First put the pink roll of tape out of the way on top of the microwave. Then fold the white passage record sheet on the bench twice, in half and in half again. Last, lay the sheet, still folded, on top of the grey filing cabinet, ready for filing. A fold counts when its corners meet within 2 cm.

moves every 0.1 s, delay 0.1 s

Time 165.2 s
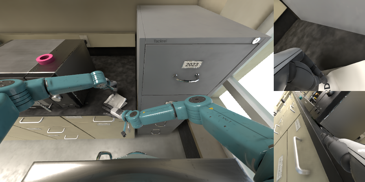C551 R463651316471594520423465554029t555605574i527643597m504654602e563585294 L460633352497599486481486403000t509448620i519460621m506454564e401560292

R500500501 L498487508497500500500t506514505i497485505m500501509
R500496500 L497488508497500501500t506518505i497481505
R500490500 L498488508497500501500t507513504i498486504m500501505
R500481500 L497488509497500500500t506518503i498481503
R500474500m500501499 L497488509497500500500t504505501i499495501
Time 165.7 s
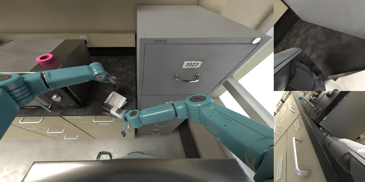C551 R463648316472594519423466554028t555605574i527643597m504652603e564583296 L459626356496598481481481404000t513463624i516443625m506456574e403556295

R499471500 L497488508498500501500t501507500i499494500
R500472500e502479512 L498488508498500501500t501503500i499498500
R500478500e501482510 L498489507498500500500t500508501i499492500
R500485500 L498491506498500500500t500507500
L498495503i500494500
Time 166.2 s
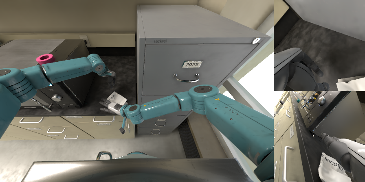C551 R463636316472594520423466554028t555605574i527643597m504653602e565575300 L458620360496597477481477405010t515471624i515436625m506457574e404554296

R500497500 L500498501
hold
hold
R500504500
R500509500
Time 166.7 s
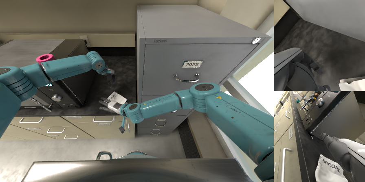C551 R463633316472594519423466554028t555605574i527643597m504653602e566574301 L458618361496597476481476405018t515477624i515430625m506457574e405553297

R500516500
R500522501
R500523501
R500521500
R500518500
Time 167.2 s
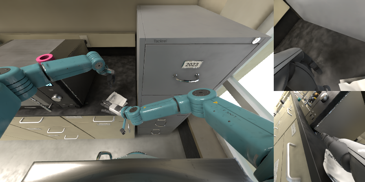C551 R463643317472594519423466554028t555605574i527643597m504653602e564581297 L458619361496597476481476405018t515477624i515430625m506457574e405553297

R501515500
R500511500e497504497
R500509500
R500505501
R500502499
